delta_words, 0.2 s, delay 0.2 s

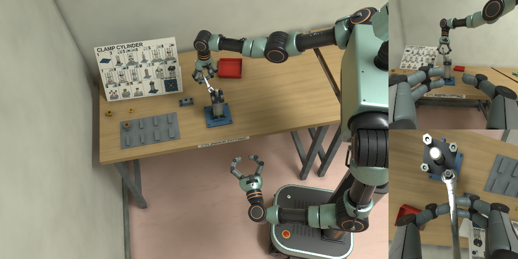R -59 1259 1098, -3 100 -7, -91 -5 -41, 8, tips 0 -14 129, 12 12 131, -12 11 131. L 92 1237 662, -16 -11 98, 99 0 16, 29, tips 0 24 129, 12 -23 131, -12 -23 131. Base. Camera 2317, -7 84 54, 100 9 0

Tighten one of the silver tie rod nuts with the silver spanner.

R left 2 up 3 away 2 tipaway 0 close 8t500508494i500494497m500495498 L right 0 close 1t500500500i500501500m500500500 B500500500
